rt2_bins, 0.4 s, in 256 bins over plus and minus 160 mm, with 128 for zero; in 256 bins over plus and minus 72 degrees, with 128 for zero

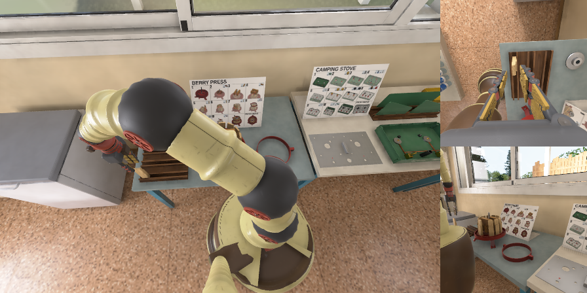R 470 422 955, 0 0 -100, 95 -32 0, 32. Base. Camera 36 172 1706, 44 -18 -88, -38 -93 0

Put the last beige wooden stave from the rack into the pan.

0 130 128 101 128 128 128 255 128 128 128
